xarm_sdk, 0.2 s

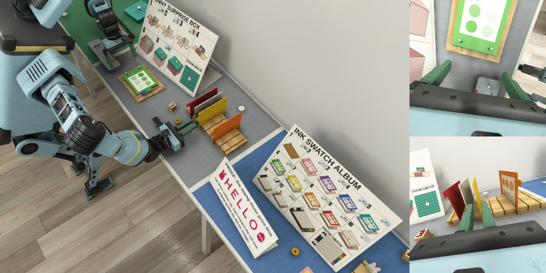R 429 -599 69, 100 -2 0, -2 -100 0, 18. L 392 -104 64, 0 -26 -97, -100 0 0, 110. Base. Camera 7 -1226 1168, 33 42 -84, 79 -61 0
right.set_servo_cartesian([428.7, -598.8, 68.9, -96.2, -89.7, -85.0])
right.set_gripper_position(141)
left.set_servo_cartesian([392.2, -104.1, 64.0, 179.9, -14.9, -89.8])
left.set_gripper_position(850)
base.move(0.0, 0.0, 0.0)

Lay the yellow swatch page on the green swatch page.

right.set_servo_cartesian([452.8, -599.8, 68.6, -165.7, -89.9, -15.4])
left.set_servo_cartesian([392.0, -103.9, 64.1, 179.8, -14.9, -89.8])
